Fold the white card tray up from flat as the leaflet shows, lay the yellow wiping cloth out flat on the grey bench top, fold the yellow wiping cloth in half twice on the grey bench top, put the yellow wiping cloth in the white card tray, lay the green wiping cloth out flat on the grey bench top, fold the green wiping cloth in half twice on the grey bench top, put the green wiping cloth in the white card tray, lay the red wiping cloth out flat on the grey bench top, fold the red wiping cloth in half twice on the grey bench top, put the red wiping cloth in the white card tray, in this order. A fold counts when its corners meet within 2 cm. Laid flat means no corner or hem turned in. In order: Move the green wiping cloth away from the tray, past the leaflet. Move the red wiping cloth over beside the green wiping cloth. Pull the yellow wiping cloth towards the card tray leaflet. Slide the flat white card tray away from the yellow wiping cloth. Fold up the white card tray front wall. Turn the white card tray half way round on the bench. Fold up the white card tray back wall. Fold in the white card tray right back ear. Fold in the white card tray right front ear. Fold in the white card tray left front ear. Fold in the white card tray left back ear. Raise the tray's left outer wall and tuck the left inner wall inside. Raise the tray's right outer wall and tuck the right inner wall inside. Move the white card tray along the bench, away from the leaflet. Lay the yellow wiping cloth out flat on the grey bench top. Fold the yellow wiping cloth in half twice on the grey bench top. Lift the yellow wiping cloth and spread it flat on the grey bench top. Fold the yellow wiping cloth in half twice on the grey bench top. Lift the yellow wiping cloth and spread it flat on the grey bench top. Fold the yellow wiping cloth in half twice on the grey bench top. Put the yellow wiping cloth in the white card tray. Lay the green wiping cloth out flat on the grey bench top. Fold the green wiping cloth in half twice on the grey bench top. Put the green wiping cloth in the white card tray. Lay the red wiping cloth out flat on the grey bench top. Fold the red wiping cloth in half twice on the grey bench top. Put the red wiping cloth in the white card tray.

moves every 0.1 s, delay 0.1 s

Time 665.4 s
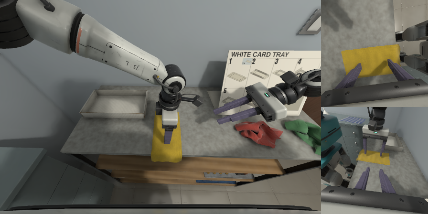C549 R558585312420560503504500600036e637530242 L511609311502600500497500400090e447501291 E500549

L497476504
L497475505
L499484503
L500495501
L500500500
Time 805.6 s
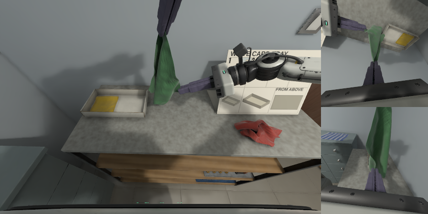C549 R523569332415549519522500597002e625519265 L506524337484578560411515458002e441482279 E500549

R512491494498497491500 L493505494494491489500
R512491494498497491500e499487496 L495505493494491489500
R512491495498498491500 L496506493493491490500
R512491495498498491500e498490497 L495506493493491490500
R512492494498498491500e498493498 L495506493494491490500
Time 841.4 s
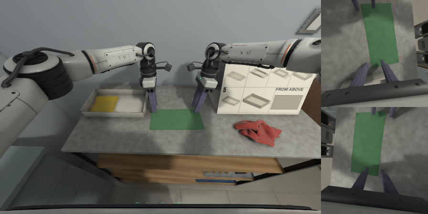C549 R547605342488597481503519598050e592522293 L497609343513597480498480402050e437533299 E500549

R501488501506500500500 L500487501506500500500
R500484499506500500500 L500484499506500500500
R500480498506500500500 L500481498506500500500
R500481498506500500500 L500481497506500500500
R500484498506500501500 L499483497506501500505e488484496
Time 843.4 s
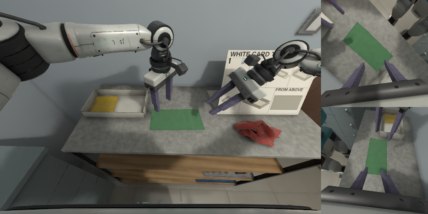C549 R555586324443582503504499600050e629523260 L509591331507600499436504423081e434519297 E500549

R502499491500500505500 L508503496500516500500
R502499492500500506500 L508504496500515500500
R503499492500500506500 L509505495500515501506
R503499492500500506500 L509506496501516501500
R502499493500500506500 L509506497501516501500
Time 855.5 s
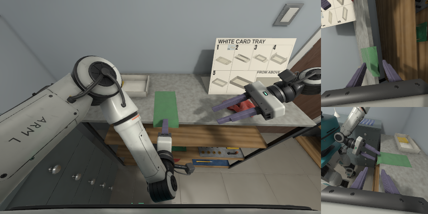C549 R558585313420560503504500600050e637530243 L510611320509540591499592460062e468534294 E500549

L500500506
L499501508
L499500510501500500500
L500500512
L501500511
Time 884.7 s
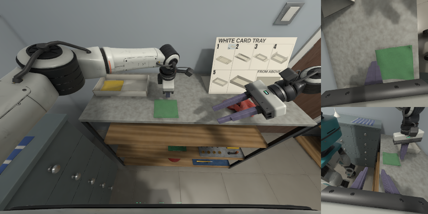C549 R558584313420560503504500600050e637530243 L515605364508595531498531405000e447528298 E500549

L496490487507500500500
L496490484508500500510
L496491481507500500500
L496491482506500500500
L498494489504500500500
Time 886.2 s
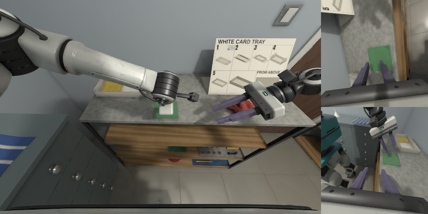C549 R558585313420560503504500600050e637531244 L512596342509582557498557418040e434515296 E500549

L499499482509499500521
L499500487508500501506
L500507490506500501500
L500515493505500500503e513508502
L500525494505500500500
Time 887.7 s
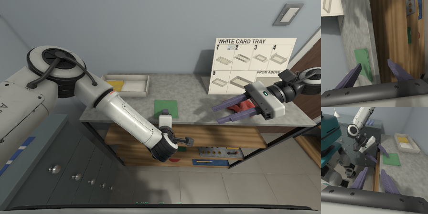C549 R558584313420561503504500600050e637530243 L511617332508564577499577436100e448531299 E500549

L500506499
L500504498
L499502495
L499500491e504500500
L499500487
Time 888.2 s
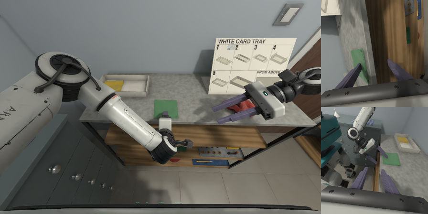C549 R558585313420560503504500600050e637530243 L511620331509564577499577436100e449534299 E500549

L500500485
L500501484
L500500485
L500500487
L500500490
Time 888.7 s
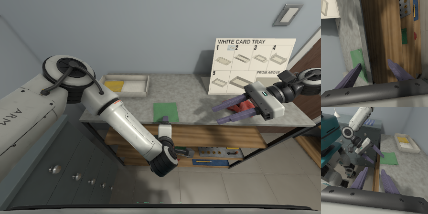C549 R558585313420560503504500600050e637531244 L511621323509564577499577436100e451535298 E500549

L500500493
L501498496501500500500
L501495499502500500500
L501491502502500500500
L500489503502500500500
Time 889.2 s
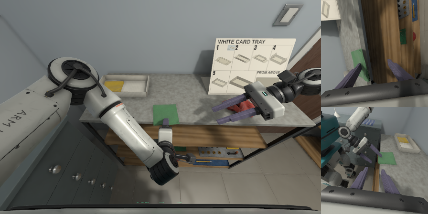C549 R558585313420560503504500600050e637531244 L511619320509562578499578437100e453536298 E500549

L500493502
L500497501501500500500
hold
hold
L505501504
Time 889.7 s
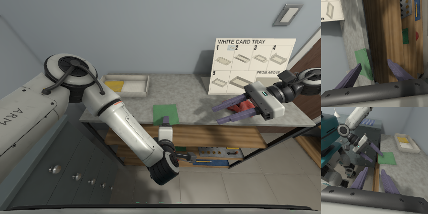C549 R558585313420560503504500600050e637531244 L511616320509561579499579439100e453534298 E500549

L509502507
L509502507
L506503506
L503505503
L501507501
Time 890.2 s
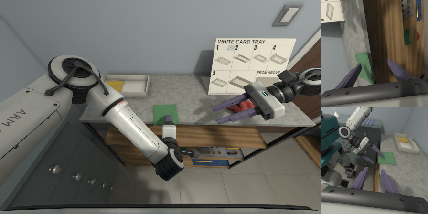C549 R558585313420560503504500600050e637531244 L515617323508561579499579439100e454535298 E500549

L501508500
L501508500
L500505500
hold
L500501498
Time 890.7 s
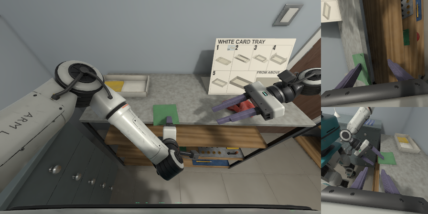C549 R558585313420560503504500600050e637531244 L515621324509561579499579439100e455538298 E500549

L500501496e503497500
L500500493
L500500492
L500500494
L499501496
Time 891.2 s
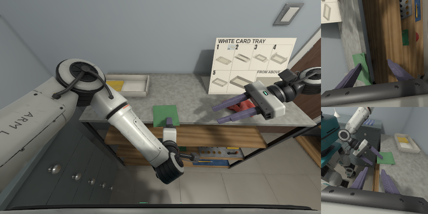C549 R558584313420560503504500600050e637530243 L515620321509561579499579439100e457537297 E500549

hold
L500500499
L500497500
L498494500501500500500
L496490501
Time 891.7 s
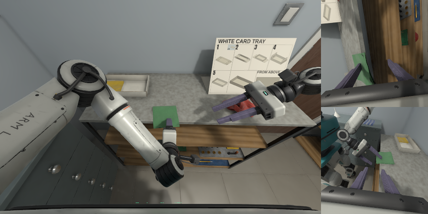C549 R558584313420560503504500600050e637530243 L515620320509561579498579439100e457537297 E500549

L495488502501500500500
L496492502
L498497501
hold
hold
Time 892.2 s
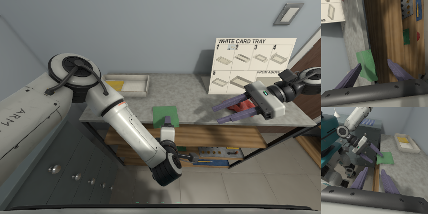C549 R558584313420560503504500600050e637530243 L513616320509560580499580440100e455534298 E500549

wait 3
L498499502504500500494
L496497504507500500487
L496497505508500500500
L496497506508500500492
L497497506509500500500
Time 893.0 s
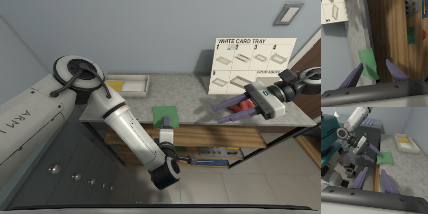C549 R558584313420560503504500600050e637530243 L512615322509553584498585447087e457535297 E500549

L498497505509500500495
L500497504507500500500
L500498504505500499496
L500499505505500499500
L500499506505500500495
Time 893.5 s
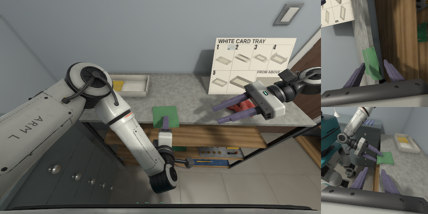C549 R558584313420560503504500600050e637530243 L511613324509540591499591459071e461538296 E500549

L501498505504500500500
L500498505504500500494
L500496504
L500494503501500500496
L500494501
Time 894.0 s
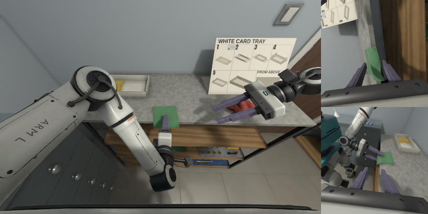C549 R558584313420560503504500600050e637530243 L511611327509533594499594467060e462539296 E500549

L500495499500500500496
L500496498
L500497498500500500494
L500497497
L500498497500500500494
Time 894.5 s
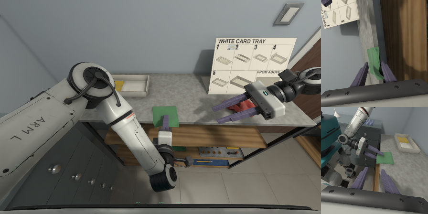C549 R558584313420560503504500600050e637530243 L511609326509533594499594467046e462538296 E500549

L500498497
L500499497500499500495
L500499498
L500500499
hold
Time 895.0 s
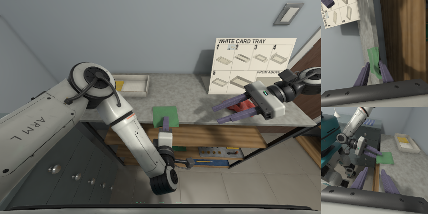C549 R558584313420560503504500600050e637530243 L511608325509533594499594466035e462538296 E500549

L500500499500500500495
hold
hold
hold
L500501500
hold
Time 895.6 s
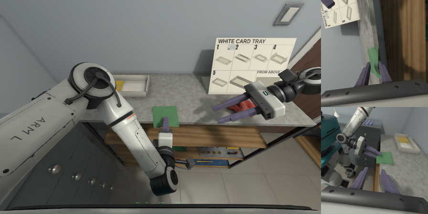C549 R558584313420560503504500600050e637530243 L511608324509533594499594466030e462538296 E500549

hold
hold
L500500500500500500470
hold
hold
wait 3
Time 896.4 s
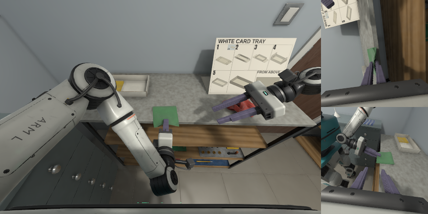C549 R558584313420560503504500600050e637530243 L511608324509533594499594466003e463538296 E500549

hold
hold
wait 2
L500491501497500500500
L500481502494500500500
L500476503493500500500
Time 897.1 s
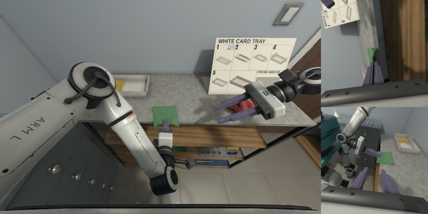C549 R558584313420560503504500600050e637530243 L511607325508535593499594465003e462536296 E500549

L500476503493500500500
L500477503492500501500
L499478504490500501500
L499478505490500500500
L499477504490500500500
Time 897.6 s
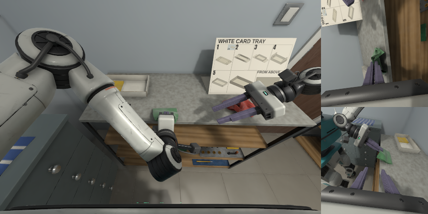C549 R558584313420560503504500600050e637530243 L511595327508549587499587451003e451522297 E500549

L500478504489500500500
L500479504489500500500e478478494
L500479504490500500500
L500480503490500500500
L500480503489500500500
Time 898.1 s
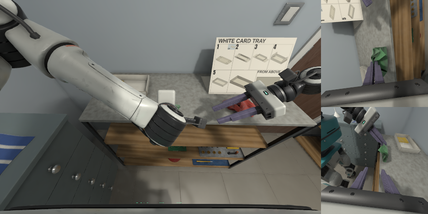C549 R558584313420560503504500600050e637530243 L511583329508565575499576435003e438510295 E500549

L500480504489500500500
L500481504489500500500
L500483504490500500500
L500489503494500500500
hold
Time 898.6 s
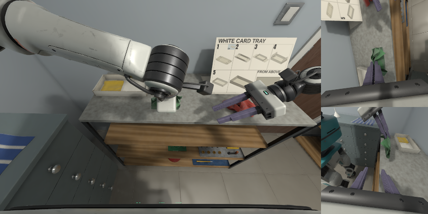C549 R558584313420560503504500600050e637530243 L511573331508579560499561421003e431505292 E500549

hold
hold
hold
B504500500
B516500500
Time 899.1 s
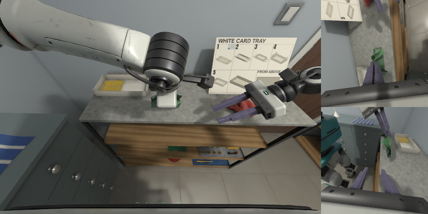C549 R558584313420560503504500600050e637530243 L511572331508580559499560420003e430505292 E500549

B531500500
B544500500
B553500500
B556500500
B552500500
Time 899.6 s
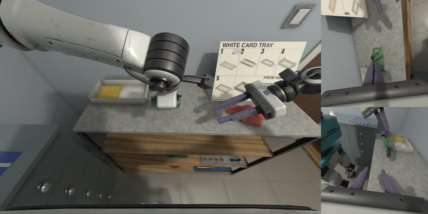C549 R558584313420561503504500600050e637530246 L511572331508580559499560420003e430505295 E500549

B543500500
L500499498 B529500500
B513500499
hold
hold
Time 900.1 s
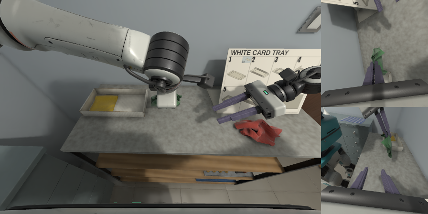C549 R558584313420561503503500600050e637530243 L511572331508580559499559419003e430504291 E500549

hold
hold
hold
hold
hold
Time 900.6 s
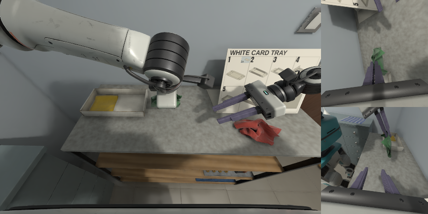C549 R558584313420560503504500600050e637530243 L511572331508580559499560420003e430504292 E500549

hold
hold
hold
hold
hold
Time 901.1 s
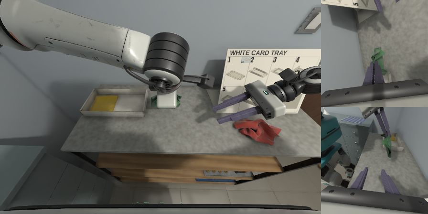C549 R558584313420560503504500600050e637530243 L511572331508580559499560420003e430505292 E500549

hold
hold
hold
hold
hold
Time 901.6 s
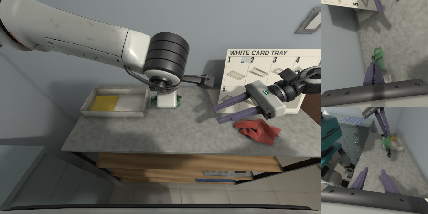C549 R558584313420560503504500600050e637530243 L511572331508580559499560420003e430505292 E500549

L490497501498500500500
L481494503496500500500
L477493505495501500500
L478494506495501500500
L478495507495500500500
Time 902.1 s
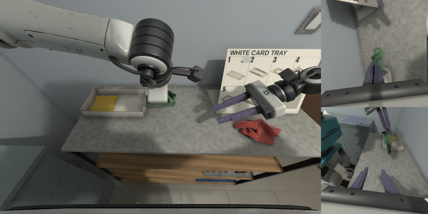C549 R558584313420560503504500600050e637530243 L504570333509583555498556417003e423505291 E500549

L478496508496500501500
L478498509496500501500
L479499510495500500500
L477500511495500500500
L474500511496501500500
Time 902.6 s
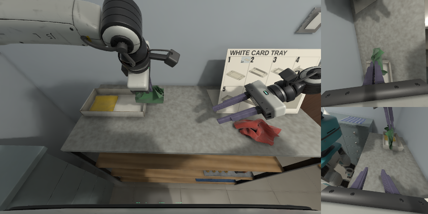C549 R558584313420560503504500600050e637530243 L492569337509587548498548413003e411507287 E500549

L472500514497501500500
L472500516497501501500
L472500518496501501500
L472500519496501501500
L474500521497500500500e491503495
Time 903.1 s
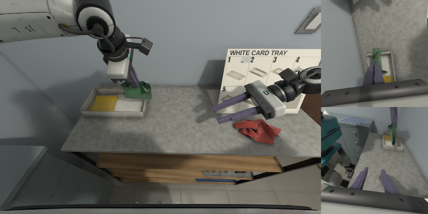C549 R558584313420560503504500600050e637530243 L478569345509591541496542409003e401511283 E500549

L477501521497500500500
L481502522497501500500
L483504522496501501500
L487508525496501501500
L490512527495501501500
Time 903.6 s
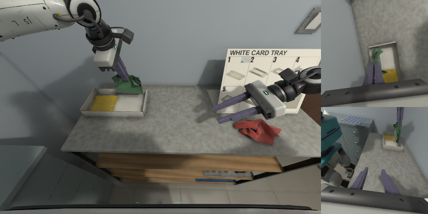C549 R558584313420561503504500600050e637530243 L466570356510593535494535407003e399513283 E500549

L493517524495501501500
L495520519495501500500
L497520510496500500500
L498519502497500500500
L500518498497500501500
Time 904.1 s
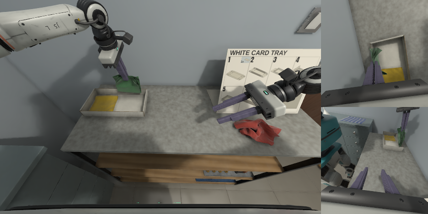C549 R558584313420561503504500600050e637530243 L462580367510596525492525404003e407518289 E500549

L500519496497500501500
L500518493496500500500
L500517489496500500500
L500517486495500500500
L500517483495500500500
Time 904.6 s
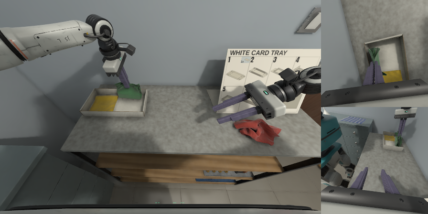C549 R558584313420560503504500600050e637530243 L462590364509598519492519402003e407522290 E500549

L500517483
L499516484
L499515484
L500514484e491501495
L500509490
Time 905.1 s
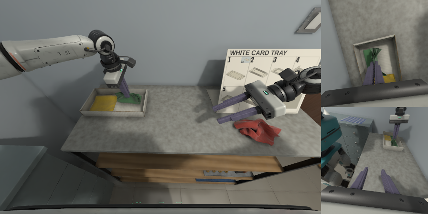C549 R558584313420560503504500600050e637530243 L462599355509599515492515402003e403526288 E500549

hold
hold
hold
hold
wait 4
L499503497503500500500
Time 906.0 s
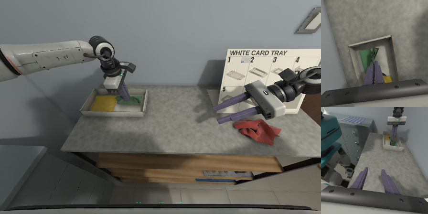C549 R558584313420560503504500600050e637530243 L462601353509599514492515401003e401526287 E500549

L499507494506500500500
L499508492508500499500
L500508492507500499500
L500508493507500499500
L500508493508500499500
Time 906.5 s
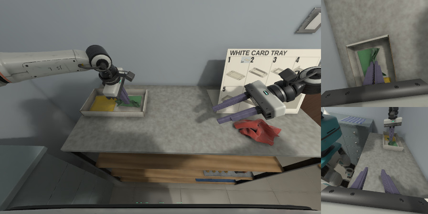C549 R558584313420560503504500600050e637530243 L462604350509596525492525404003e396527283 E500549

L500507493509500499500
L500506495510500499500
L500506496511500499500
L501505496511500499500
L501503497
